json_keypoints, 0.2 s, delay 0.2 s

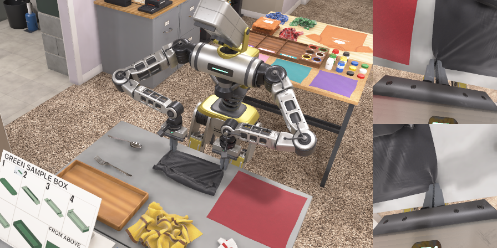R 291 -107 833, 0 0 -100, 5 -100 0, 2. L 273 138 833, 0 0 -100, 5 -100 0, 6. Base. Camera 1433 566 1952, -71 -38 -59, -50 86 5
{"right": {"points": [290.4, -107.6, 953.1, 290.0, -96.2, 833.2, 291.2, -118.0, 833.1]}, "left": {"points": [272.2, 138.5, 953.1, 273.2, 125.1, 833.2, 271.9, 151.1, 833.1]}, "base": [0.0, 0.0, 0.000]}

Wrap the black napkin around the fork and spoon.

{"right": {"points": [298.6, -102.6, 982.9, 297.8, -92.3, 863.0, 298.9, -112.3, 862.9]}, "left": {"points": [281.3, 136.1, 982.4, 282.1, 125.8, 862.4, 280.9, 145.8, 862.4]}, "base": [-0.2, 0.0, 0.000]}
